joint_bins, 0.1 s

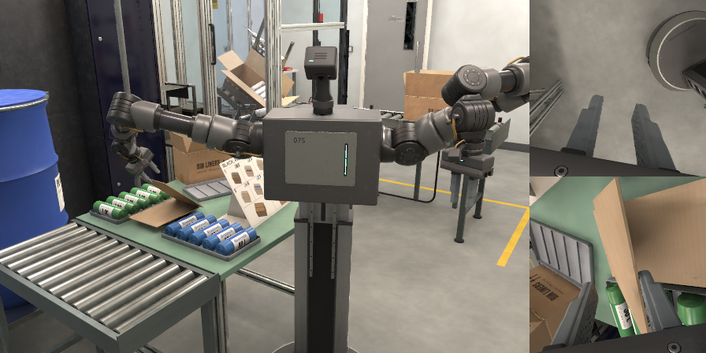R joints -35 111 -110 89 21 38 -158, -204 -709 214, -55 27 -79, 71 -35 -61, 42. L joints 155 53 -127 132 -81 39 -65, 361 366 390, 0 0 -100, -70 -71 0, 30. Torso joints 745. Base. Camera 1502 104 826, -93 -19 -32, -19 98 -2

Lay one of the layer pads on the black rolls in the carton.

130 128 122 129 132 128 127 97 128 128 128 128 128 128 128 70 128 128 128 128
